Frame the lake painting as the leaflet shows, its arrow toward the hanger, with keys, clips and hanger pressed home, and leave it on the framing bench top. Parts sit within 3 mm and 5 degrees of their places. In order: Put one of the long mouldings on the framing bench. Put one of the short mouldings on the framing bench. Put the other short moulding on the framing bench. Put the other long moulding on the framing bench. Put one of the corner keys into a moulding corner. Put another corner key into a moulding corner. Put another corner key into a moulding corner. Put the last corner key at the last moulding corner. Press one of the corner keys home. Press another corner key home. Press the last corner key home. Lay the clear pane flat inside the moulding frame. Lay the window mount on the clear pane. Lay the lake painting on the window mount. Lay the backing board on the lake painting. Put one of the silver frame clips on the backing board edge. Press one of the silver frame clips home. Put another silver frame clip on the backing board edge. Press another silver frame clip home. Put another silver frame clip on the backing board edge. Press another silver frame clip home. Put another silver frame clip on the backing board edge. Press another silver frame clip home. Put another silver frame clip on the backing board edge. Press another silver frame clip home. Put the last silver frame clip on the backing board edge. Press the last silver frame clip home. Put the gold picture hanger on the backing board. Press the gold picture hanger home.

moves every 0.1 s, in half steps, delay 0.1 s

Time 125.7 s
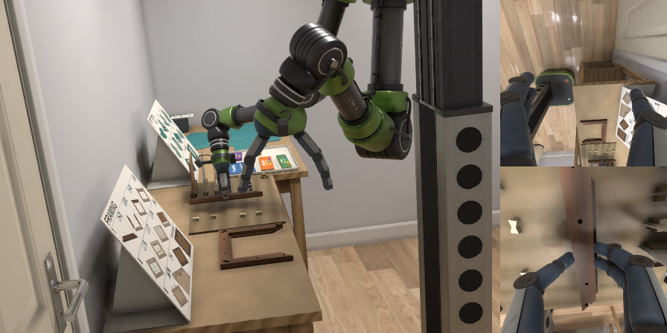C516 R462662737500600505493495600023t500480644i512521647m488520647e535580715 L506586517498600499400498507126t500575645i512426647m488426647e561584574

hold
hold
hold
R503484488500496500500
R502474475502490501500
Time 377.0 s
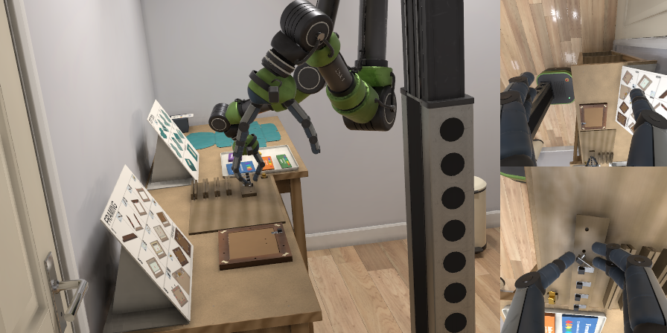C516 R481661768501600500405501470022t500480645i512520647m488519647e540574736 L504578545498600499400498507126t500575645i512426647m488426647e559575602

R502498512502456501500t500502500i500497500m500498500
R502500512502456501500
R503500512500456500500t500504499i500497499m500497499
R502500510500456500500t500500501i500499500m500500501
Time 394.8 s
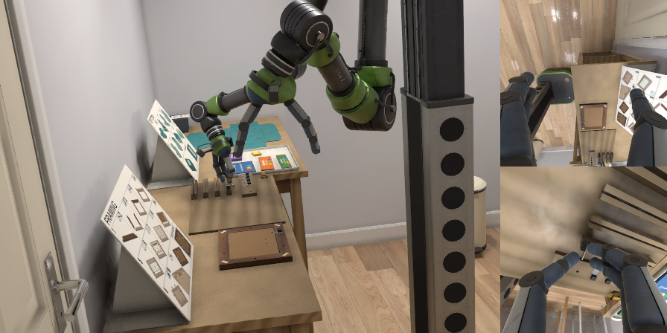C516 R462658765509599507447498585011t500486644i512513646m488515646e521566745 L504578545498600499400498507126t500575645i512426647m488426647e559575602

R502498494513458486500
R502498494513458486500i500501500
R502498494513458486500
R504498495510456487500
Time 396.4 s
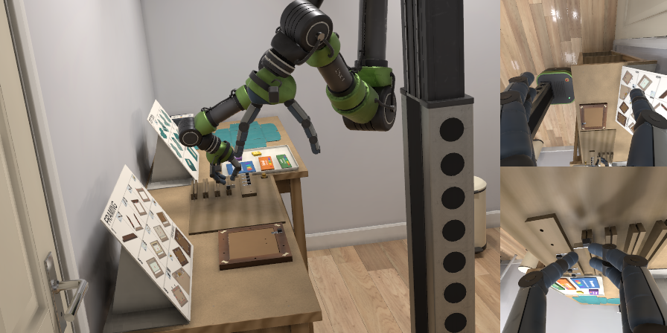C516 R463657763510589545401510503013t500484645i512515646m488515647e513563732 L504578544498600499400498507126t500575645i512426647m488426647e559575602

R504498495514458488500
R505498498512462488500
R505498498509466489500
R504498500508474492500
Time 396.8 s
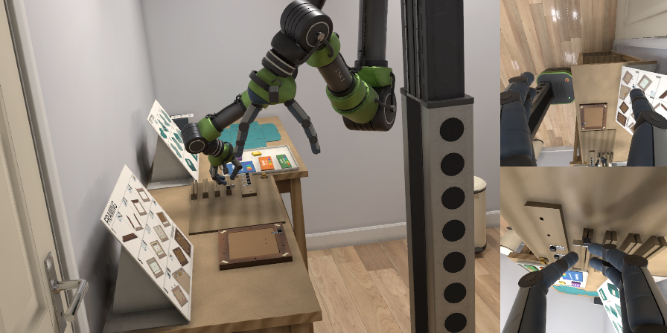C516 R463657762505585553404518480013t500484645i512515646m488515647e516565728 L504578544498600499400498507126t500575645i512426647m488426647e559575602

R504498500506480496500
R502498501
hold
hold
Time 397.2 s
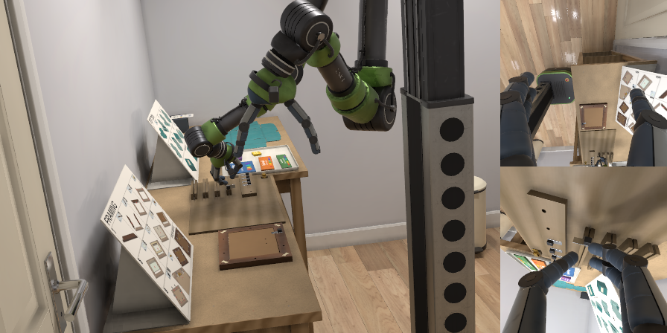C516 R463657762501583556408522469013t500484645i512515646m488515647e519567727 L504578544498600499400498507126t500575645i512426647m488426647e559575602

hold
R502504501e494502499 L502502501
R502514501e494512499 L502514501e498516499
R502526501e496526500 L504526502e498528499
R503530499e496532498 L504532502e498534499
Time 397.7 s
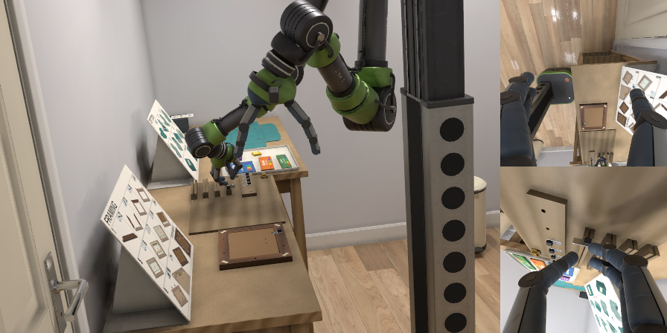C516 R463658762500582557408522468013t500484645i512515646m488515647e519569727 L504579544498600499400498507126t500575645i512426647m488426647e559577602

R502524501e498524499 L504522502e498526499
L502510501
R502502501
hold
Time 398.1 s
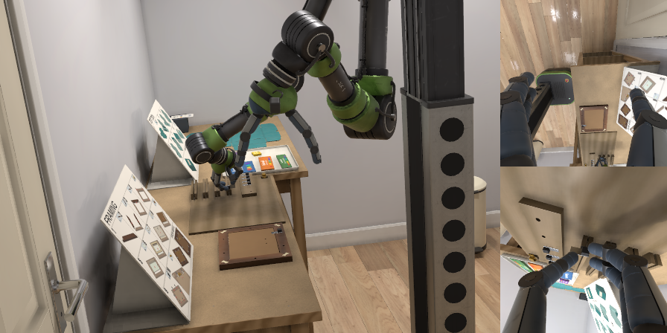C516 R463662762500582557408522468013t500484645i512515646m488515647e519572727 L504582544498600499400498507126t500575645i512426647m488426647e559580601

hold
hold
R502500501
R502502501
R502504501
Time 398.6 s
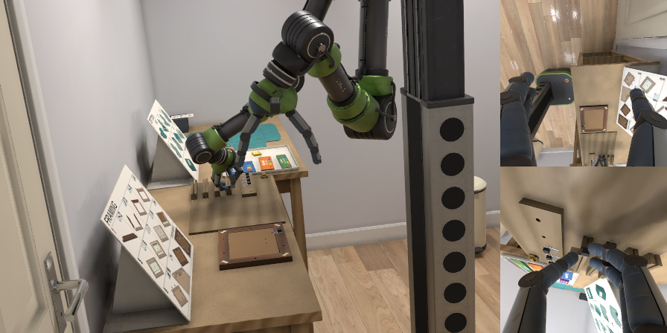C516 R463662762500583557408522468013t500484645i512515646m488515647e519572727 L504583544498600499400498507126t500575645i512426647m488426647e559580602

R502506501501498498500
R504506502
R504506502
R502506501
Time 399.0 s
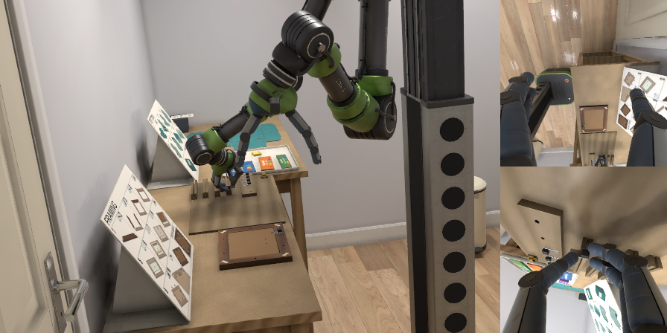C516 R463663762501582557408523468013t500484645i512515646m488515647e518571727 L504583544498600499400498507126t500575645i512426647m488426647e559580602

R502506501
hold
R502504501
R502504501
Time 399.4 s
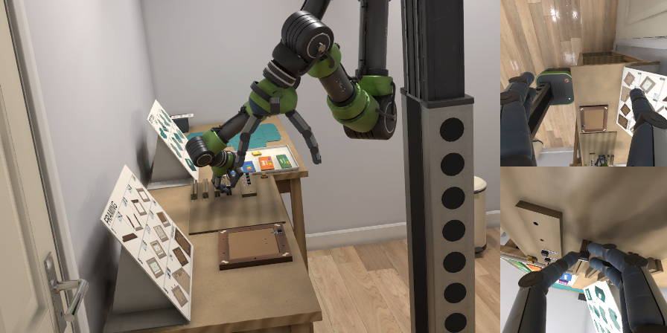C516 R463664762501582557408523467013t500484645i512515646m488515647e517571727 L504583544498600499400498507126t500575645i512426647m488426647e559580602

R502506501
R504506502
R503506503
R501504503
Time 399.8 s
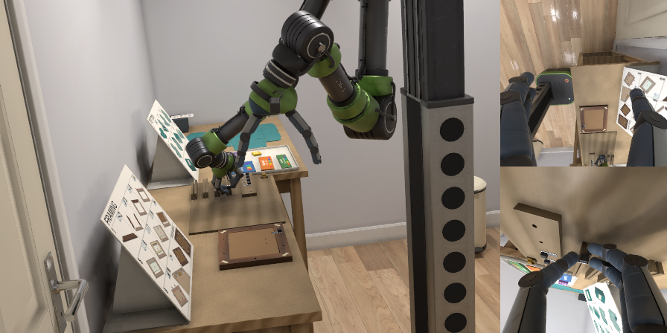C516 R463665762501582557408523468013t500484645i512515646m488515647e515570727 L504583544498600499400498507126t500575645i512426647m488426647e559580602

hold
hold
hold
hold
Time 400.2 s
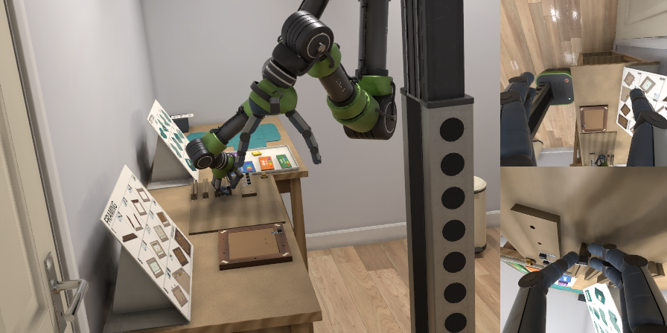C516 R463666762501582557408523467013t500484645i512515646m488515647e514569727 L504583544498600499400498507126t500575645i512426647m488426647e559580602

hold
hold
R504498502
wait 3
Rt500502500i500498500m500497500
Rt500504500i500495500m500495500
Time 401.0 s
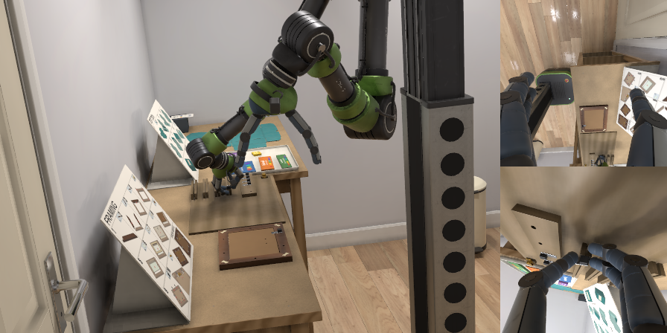C516 R463666762501582557408523468013t500484645i512515646m488515647e515569727 L504583544498600499400498507126t500575645i512426647m488426647e559580602

R501500503t500505500
Rt500502499i500499499m500498499
Rt500503498i500498499m500496498
R504500502t500502499i500500499m500497499
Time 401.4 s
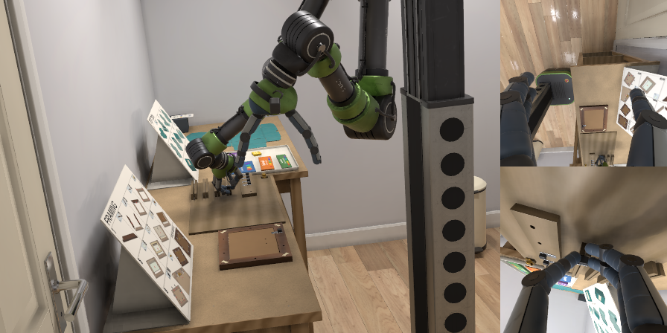C516 R463666762500582557408523467007t500487645i512511646m488512647e514569727 L504583544498600499400498507126t500575645i512426647m488426647e559580602

Rt500503500i500499500m500496499
Rt500502500
hold
Ri500499500
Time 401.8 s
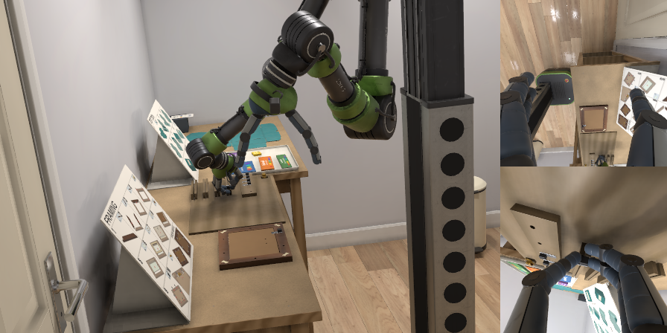C516 R463666762500582557408523467006t500488645i512510646m488512647e514569727 L504583544498600499400498507126t500575645i512426647m488426647e559580602

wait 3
Rt500503499m500495499
Ri500499500
Rt500504498m500494498
Ri500498499
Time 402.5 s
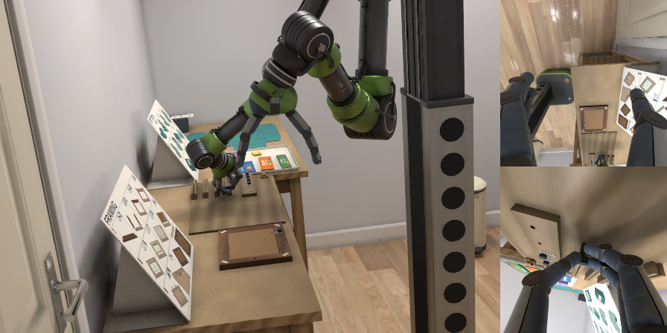C516 R463666762500582557408523467005t500488645i512509646m488512647e514569727 L504583544498600499400498507126t500575645i512426647m488426647e559580602

hold
hold
R504496502
R504492502
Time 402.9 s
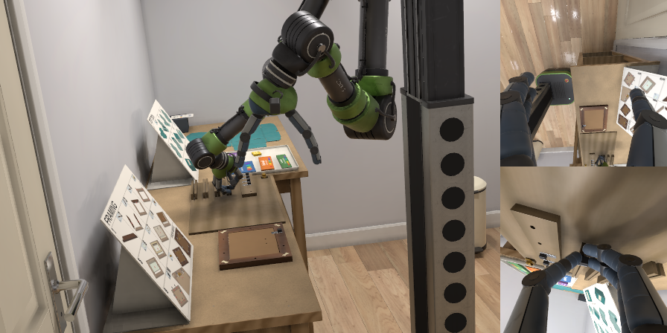C516 R463666762500582557408523467004t500489644i512508645m488512647e514569727 L504583544498600499400498507126t500575645i512426647m488426647e559580602

R504488502
R502484501
R502482501t500502500
R502482501t500501500i500501501
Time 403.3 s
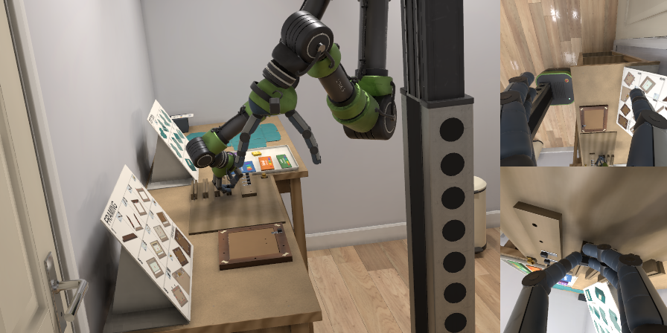C516 R463664762501582557408523467003t500489644i512507645m488512647e517570727 L504583544498600499400498507126t500575645i512426647m488426647e559580602

R502482501m500495498
R501482503
R502482501
R502484501
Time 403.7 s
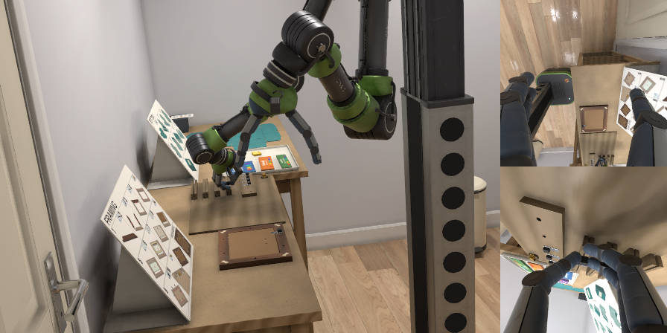C516 R463662762501582557408523467005t500488645i512509646m488511647e520572727 L504583544498600499400498507126t500575645i512426647m488426647e559580602

R502488501
R502490501
hold
hold
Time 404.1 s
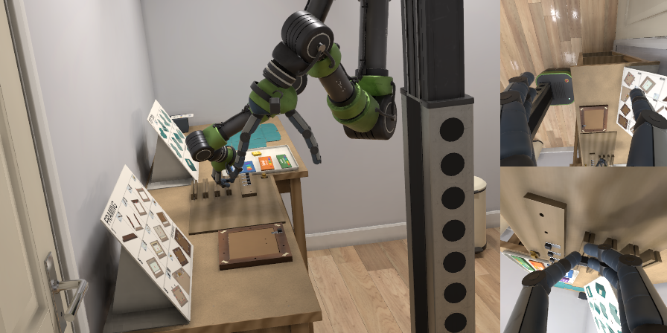C516 R463660762501582557408523467005t500488645i512509646m488511647e522573727 L504583544498600499400498507126t500575645i512426647m488426647e559580602

hold
hold
R504498495496504505500
R506496487491506511500
R509492478486512518500
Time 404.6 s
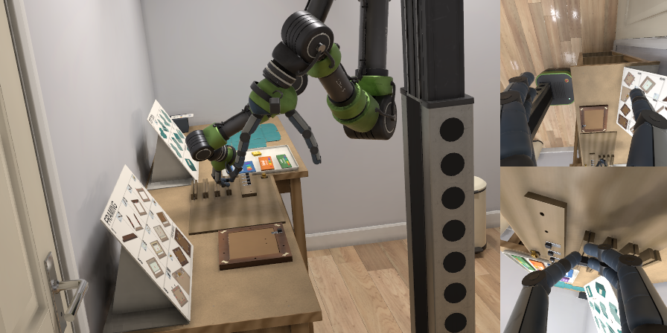C516 R463659762500582557408523468005t500488645i512509646m488511647e522573727 L504583544498600499400498507126t500575645i512426647m488426647e559580602

R512490468481514524500
R513488464478518525500
R515490461477518527500
R513492460476518526500
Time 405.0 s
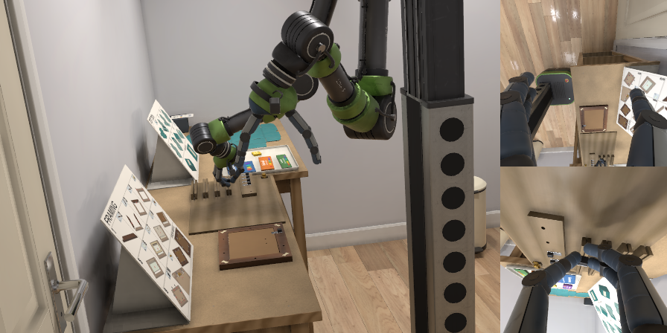C516 R465658757494587549404509473005t500488645i512509646m488511647e531577727 L504583544498600499400498507126t500575645i512426647m488426647e559580602

R516494459476518526500
R514496458474518526500
R514498458474520526500
R514498458474520526500
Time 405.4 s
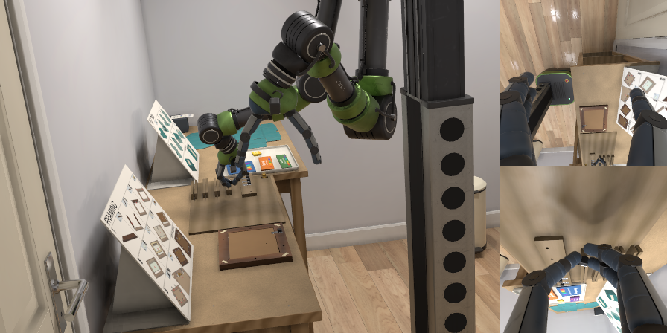C516 R466657750485591538402491483005t500488645i512509646m488511647e541580727 L504583544498600499400498507126t500575645i512426647m488426647e559580601

R515500456474520526500
R515500454473518523500
R515500454473518523500
R515498454471518522500
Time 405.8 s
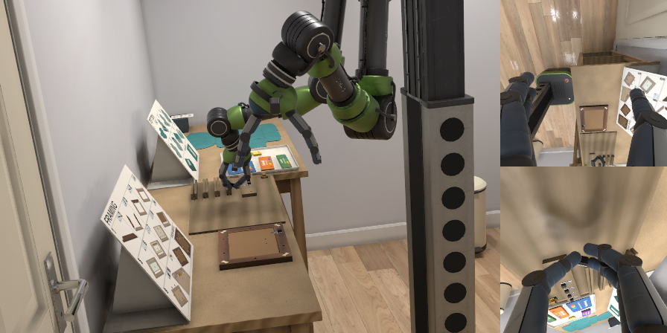C516 R468657742476593527403476497005t500488645i512509646m488511647e549581728 L504583544498600499400498507126t500575645i512426647m488426647e559580601

R516498452471520522500
R516498452471520522500
R514500452471520522500
R515500450472520520500
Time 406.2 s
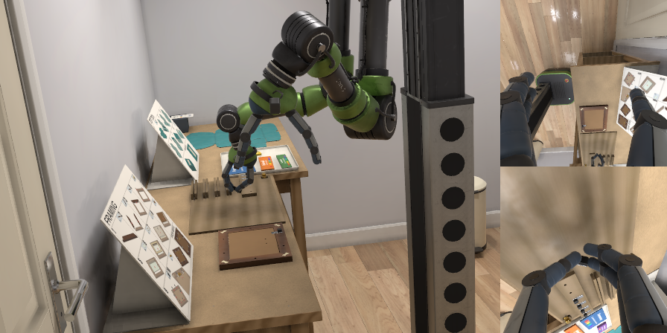C516 R470657733465593514408463514005t500488645i512509646m488511647e560582728 L504583544498600499400498507126t500575645i512426647m488426647e559580601

R515500450470520520500
R516500448471520518500
R515500450471520518500
R518500449471520518500
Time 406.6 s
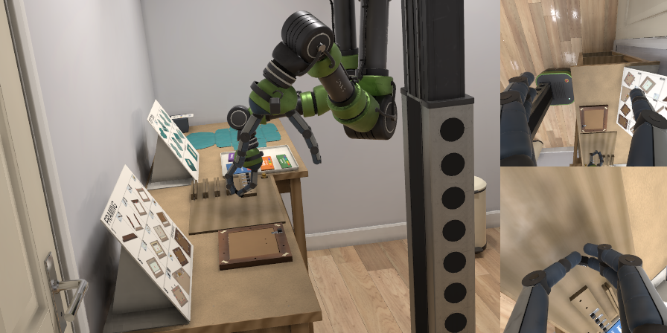C516 R472657726457590505414457529005t500488645i512509646m488511647e566582728 L504583544498600499400498507126t500575645i512426647m488426647e559580601

R516500448471522518500
R517502446469524517500
R517502444468524514500
R517502444468524513500m500495498
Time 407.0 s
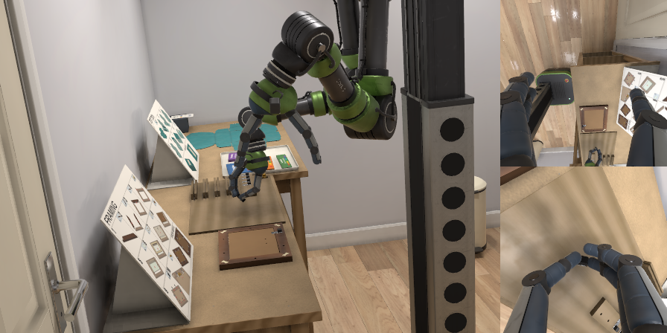C516 R474657717448586497423455546005t500488645i512509646m488511647e574582728 L504583544498600499400498507126t500575645i512426647m488426647e559580601

R516502444469524511500t500503499
R517504444470524513500t500504499i500499500m500494498
R517506446471524516500i500499499
R518506447472522519500
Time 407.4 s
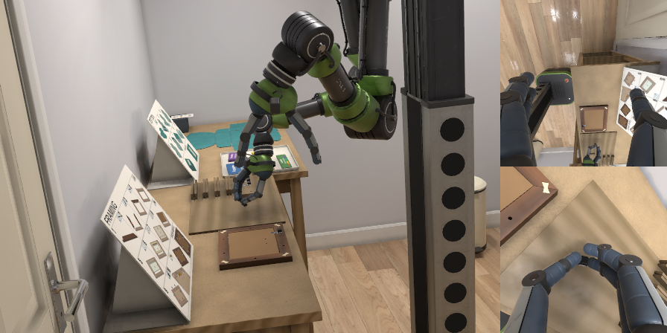C516 R476657707442581490434460564004t500488645i512508646m488511647e580581729 L504583544498600499400498507126t500575645i512426647m488426647e559580601

R517506451473522521500m500493498
R517506451473522521500i500499500
R517506451473522521500
R517506451473522521500
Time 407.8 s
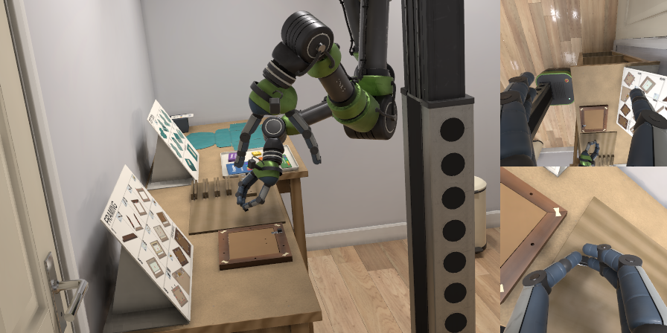C516 R478658698432572487448464577003t500489645i512507645m488511647e586579732 L504583544498600499400498507126t500575645i512426647m488426647e559580601

R515506450473522523500
R518506449473522523500
R516506448475522522500
R516508452479520519500
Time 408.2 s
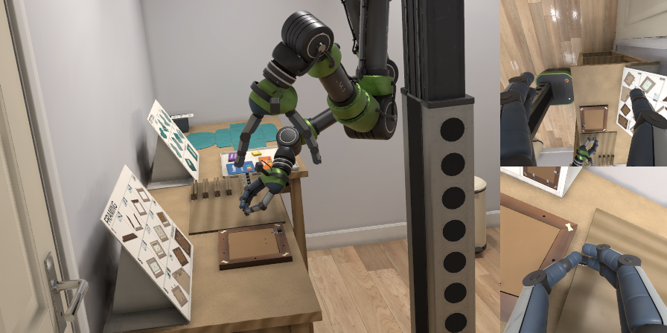C516 R480659690422561487463471588003t500489645i512507645m488511647e588578737 L504583544498600499400498507126t500575645i512426647m488426647e559580601

R515512456483516514500
R513514464t500503499i500501500m500494497
R509512473494504504500t500502500i500502501m500495498
R507508483
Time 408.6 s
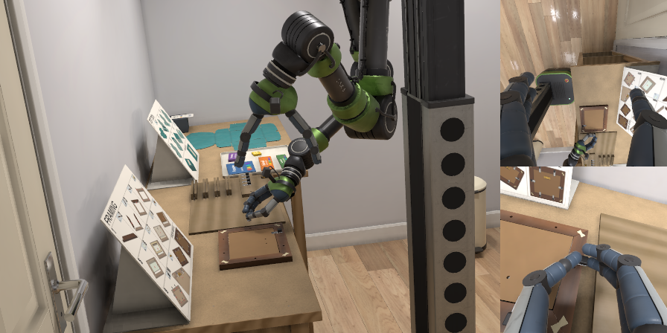C516 R482661682416552489474477594003t500489645i512507645m488511647e585579742 L504583544498600499400498507126t500575645i512426647m488426647e559580601

Rt500502499
Rm500496498
hold
hold
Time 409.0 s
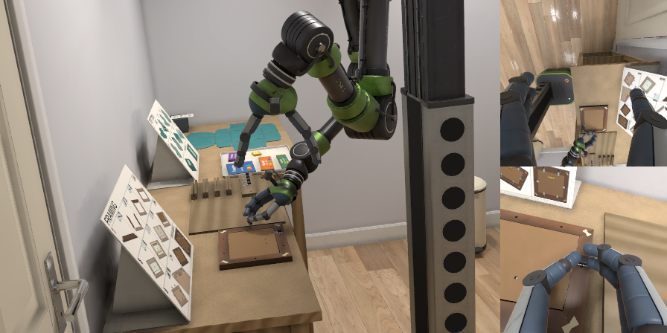C516 R483662680415552489475478594004t500488645i512508646m488511647e583579742 L504583544498600499400498507126t500575645i512426647m488426647e559580601

hold
hold
hold
R499498502
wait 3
R500500500
R500502500
R502504501
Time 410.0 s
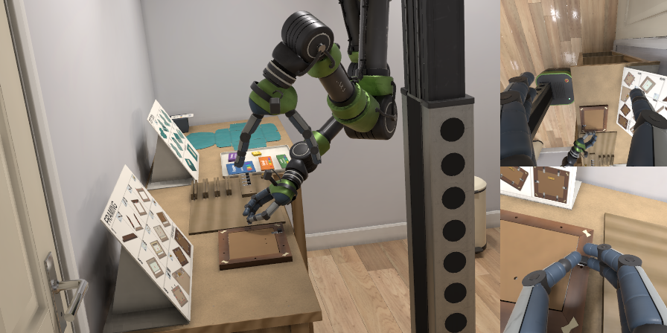C516 R483662680415552489475478594004t500488645i512508646m488511647e583579742 L504583544498600499400498507126t500575645i512426647m488426647e559580601

R502506501
R502506501
R502506501
R502504501
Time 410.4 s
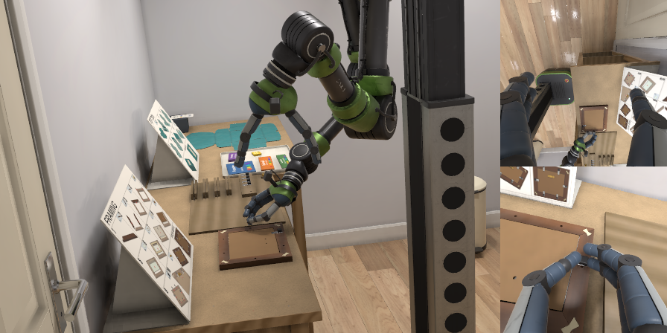C516 R483663680415552489475478594004t500488645i512508646m488511647e582579742 L504583544498600499400498507126t500575645i512426647m488426647e559580601

R502504501
hold
R502502501
hold
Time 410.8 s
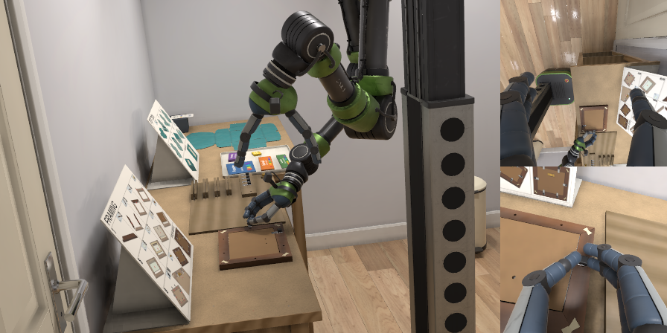C516 R483664680415552489475478594004t500488645i512508646m488511647e582579742 L504583544498600499400498507126t500575645i512426647m488426647e559580601

hold
R501500503
hold
hold
hold
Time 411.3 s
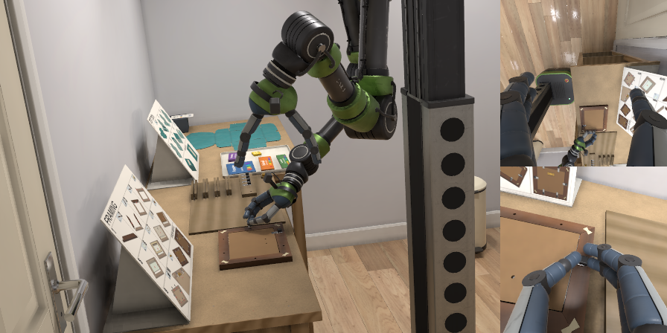C516 R483664680415552489475478594004t500488645i512508646m488511647e582579741 L504583544498600499400498507126t500575645i512426647m488426647e559580601

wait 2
R502500501
R502502501
hold
R502502501
R501502503
R501502503
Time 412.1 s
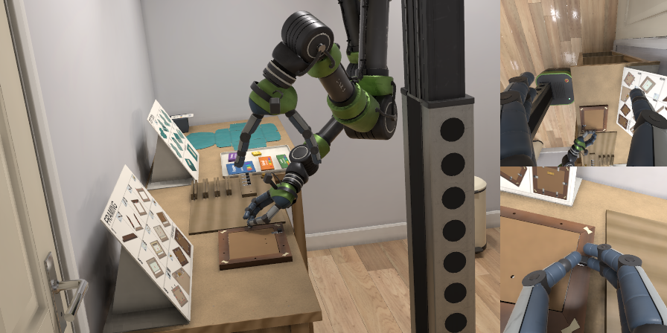C516 R483664680415552489475478594004t500488645i512508646m488511647e582579741 L504583544498600499400498507126t500575645i512426647m488426647e559580601

R501502503
R502502501
R502504501
hold
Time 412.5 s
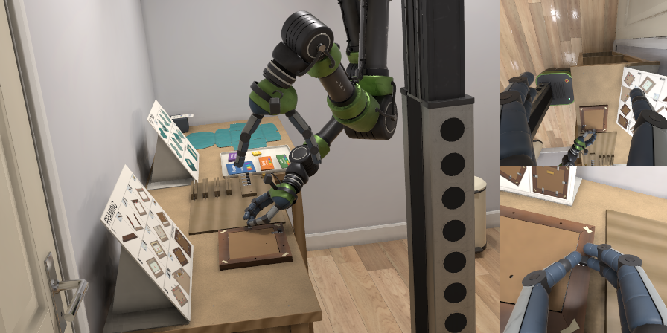C516 R482665680415552489475478594004t500488645i512508646m488511647e581579741 L504583544498600499400498507126t500575645i512426647m488426647e559580601

hold
R502502501
hold
R502502501
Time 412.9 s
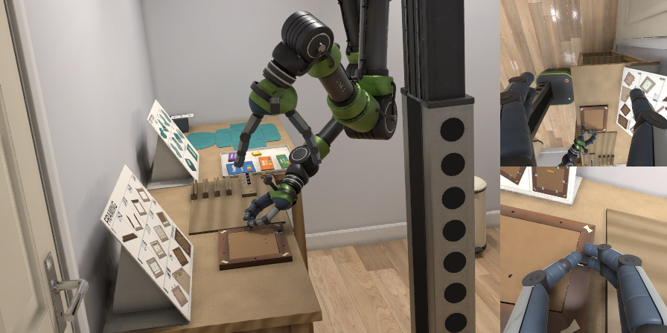C516 R483665680415552489475478594004t500488645i512508646m488511647e581580741 L504583544498600499400498507126t500575645i512426647m488426647e559580601

R502502501
hold
R502502501
hold
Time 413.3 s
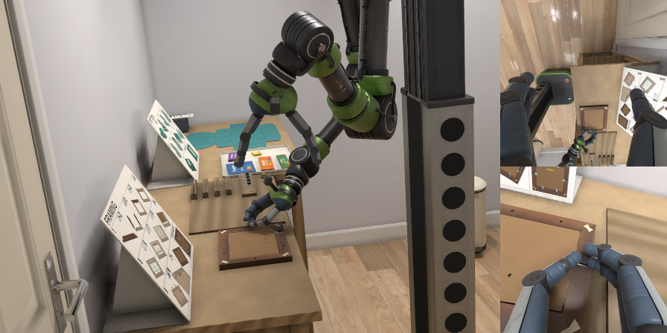C516 R483666680415552489475478594004t500488645i512508646m488511647e581580741 L504583544498600499400498507126t500575645i512426647m488426647e559580601

hold
hold
Rm500497499
Rt500501500m500499500
Rt500499500i500501500m500501500
